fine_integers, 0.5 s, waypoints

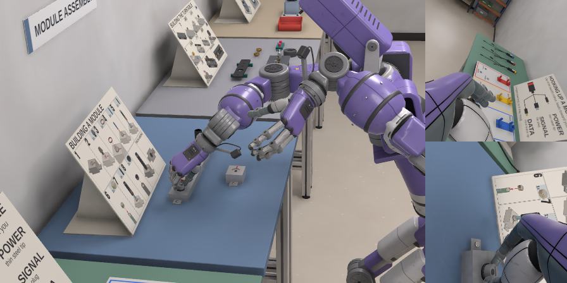R 637 126 39, 35 -31 -88, 67 74 0, 7, tips 15 31 124, 16 61 125, 6 44 68, -10 41 60. L 378 482 372, 90 2 -43, 14 -95 26, 96, tips 15 12 123, 21 -106 124, 4 -106 125, -13 -107 122. Base. Camera 203 1880 988, 17 -89 -41, -99 -17 -5
63708,12576,3879,9610,24970,-2388,679,1533,3079,12360,1605,6128,12502,639,4389,6848,-1013,4053,6021,37775,48212,37161,25071,3997,15864,9600,1502,1196,12309,2112,-10564,12424,394,-10617,12530,-1257,-10691,12154,0,0,0

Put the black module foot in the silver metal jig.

63721,12580,5688,9611,24971,-2394,0,1609,3886,12131,1723,5247,12243,642,4392,6453,-1015,4180,5609,37765,48207,37165,25071,3996,15865,9600,1502,1196,12309,2112,-10563,12425,394,-10617,12530,-1257,-10692,12153,0,0,0
